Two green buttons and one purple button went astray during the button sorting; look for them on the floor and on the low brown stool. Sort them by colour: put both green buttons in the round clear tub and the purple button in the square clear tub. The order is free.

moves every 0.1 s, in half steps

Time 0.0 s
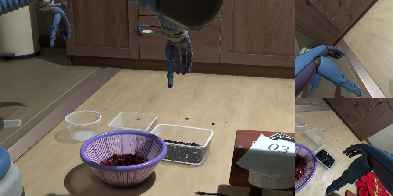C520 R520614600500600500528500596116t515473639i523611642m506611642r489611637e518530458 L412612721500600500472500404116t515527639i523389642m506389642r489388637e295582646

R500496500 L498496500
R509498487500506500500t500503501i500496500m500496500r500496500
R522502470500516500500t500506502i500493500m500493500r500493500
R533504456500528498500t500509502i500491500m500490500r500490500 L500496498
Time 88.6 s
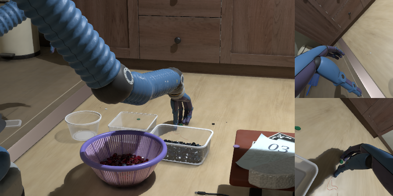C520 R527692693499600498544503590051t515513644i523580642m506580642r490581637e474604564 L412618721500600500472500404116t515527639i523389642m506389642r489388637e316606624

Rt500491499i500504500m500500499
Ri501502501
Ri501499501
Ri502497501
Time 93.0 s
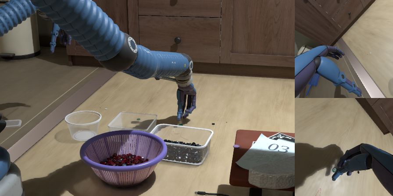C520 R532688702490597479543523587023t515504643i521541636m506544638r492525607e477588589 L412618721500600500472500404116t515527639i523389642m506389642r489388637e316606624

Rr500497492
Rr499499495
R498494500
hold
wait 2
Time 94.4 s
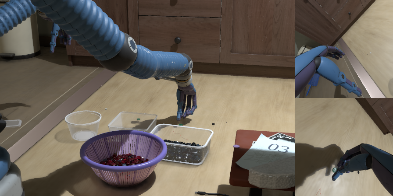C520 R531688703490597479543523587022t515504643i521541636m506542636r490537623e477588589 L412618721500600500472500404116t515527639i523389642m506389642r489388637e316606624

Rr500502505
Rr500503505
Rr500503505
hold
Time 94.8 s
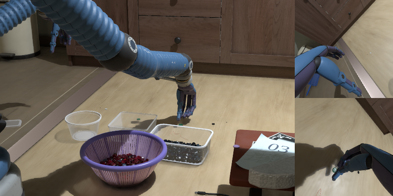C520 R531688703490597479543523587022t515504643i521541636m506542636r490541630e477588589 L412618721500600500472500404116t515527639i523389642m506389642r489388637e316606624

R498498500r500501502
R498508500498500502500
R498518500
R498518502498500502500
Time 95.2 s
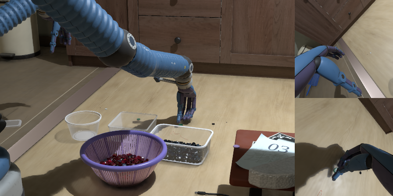C520 R531691703489597478543525587022t515504643i521541636m506542636r490541631e476586592 L412618721500600500472500404116t515527639i523389642m506389642r489388637e316606624

R498516502
R498504502498500500500
hold
hold
hold
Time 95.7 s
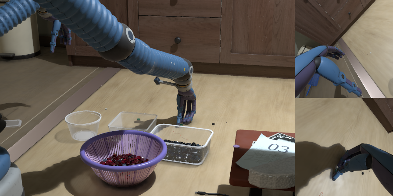C520 R531693703488596476543526587022t515504643i521541636m506542636r490541631e475583597 L412618721500600500472500404116t515527639i523389642m506389642r489388637e316606624

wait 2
R498494498
hold
R496496497
hold
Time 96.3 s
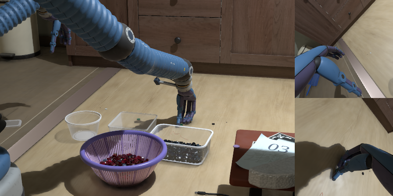C520 R531694703488596476543526587022t515504643i521541636m506542636r490541631e475583598 L412618721500600500472500404116t515527639i523389642m506389642r489388637e316606624

hold
R499494496
R499496496
hold
R498494498
hold
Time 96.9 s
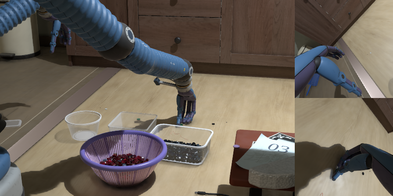C520 R531694703489597477543526587022t515504643i521541636m506541635r490541631e475583598 L412618721500600500472500404116t515527639i523389642m506389642r489388637e316606624

hold
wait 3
R497492493499498494500
R495488493497496485500
R493488495496496481500
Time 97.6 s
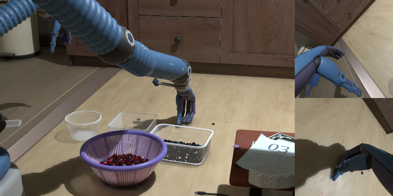C520 R531694702494597475543525587022t515504643i521541636m506541636r490541631e475586594 L412618721500600500472499404116t515527639i523389642m506389642r489388637e316606624

R494488499498496481500
hold
hold
R498494500
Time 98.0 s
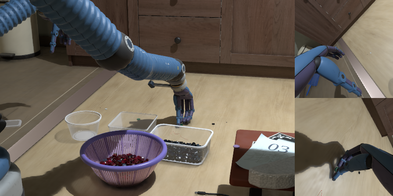C520 R531693702502597474543523587022t515504643i521541636m506542636r490541631e474588591 L412618721500600500472500404116t515527639i523389642m506389642r489388637e316606624

hold
Rm500502502
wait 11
R500496498
R500498498
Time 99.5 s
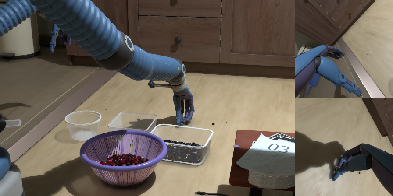C520 R531693702502597474543523587023t515504643i521541636m506543637r490541631e474588592 L412618721500600500472500404116t515527639i523389642m506389642r489388637e316606624

hold
R498496500500500498500
hold
R498496498
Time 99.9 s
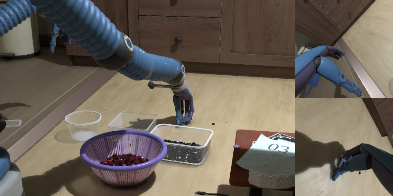C520 R531694702503597474543522587023t515504643i521541636m506543637r490541631e474588592 L412618721500600500472500404116t515527639i523389642m506389642r489388637e316606624

R500496498
R500498498m500501501
R498494498
R498494498
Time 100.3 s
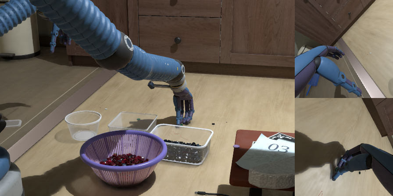C520 R531694702503597474543522587023t515504643i521541636m506543638r490541631e474588592 L412618721500600500472500404116t515527639i523389642m506389642r489388637e316606624

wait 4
R498498498t499502500
hold
Rt500502500
Rt500502500
Rt500502500
Rt500502500
Rt500502500
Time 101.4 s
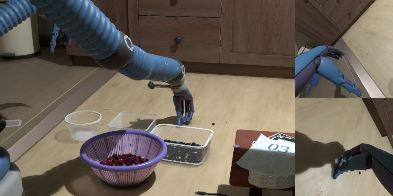C520 R531694702503597474543522587018t514509644i521541636m506543637r490541631e474588592 L412618721500600500472500404116t515527639i523389642m506389642r489388637e316606624

Rt500502500
Rt501502500
Rt501502500
Rt501502500
Rt501502500
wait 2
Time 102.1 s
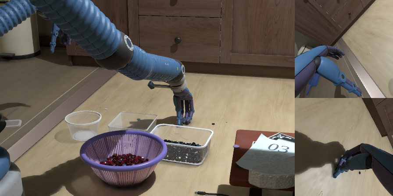C520 R531694702503597474543522587015t515512644i521541636m506543637r490541631e474588592 L412618721500600500472500404116t515527639i523389642m506389642r489388637e316606624

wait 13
R498496498
hold
Rt500502500
hold
hold
Rt499503500i500499499m500500499
hold
R500496500t499502500
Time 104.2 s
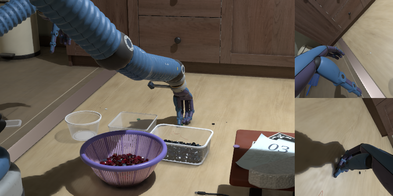C520 R531694702502597474543522587014t514513644i521540635m506543637r490541631e474588592 L412618721500600500472500404116t515527639i523389642m506389642r489388637e316606624

R500496500500500500500t498501500i500499499
hold
hold
Ri500499499
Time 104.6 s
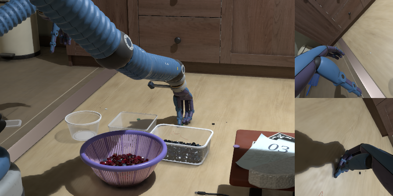C520 R531694702502596474543523587013t513513644i521539635m506543636r490541631e474588593 L412618721500600500472500404116t515527639i523389642m506389642r489388637e316606624

hold
hold
hold
hold
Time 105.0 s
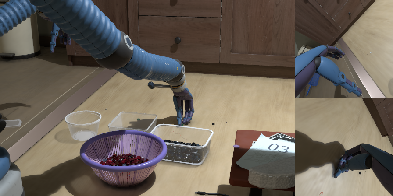C520 R531694702502596474543523587013t513513644i521539634m506543636r490541631e474588593 L412618721500600500472500404116t515527639i523389642m506389642r489388637e316606624

Ri500501501m500501501
hold
Rt499501500
Ri500501501
hold
hold
Ri500501501
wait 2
R500496498496500501500
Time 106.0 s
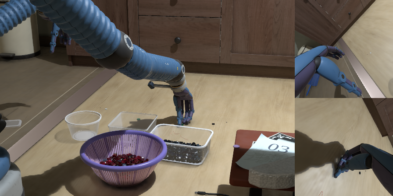C520 R531694702502596474543523587014t513513644i521541636m506543637r490541631e474588593 L412618721500600500472500404116t515527639i523389642m506389642r489388637e316606624

R500496498493500503500
R498496498495498503500
R498494498t501501500
hold
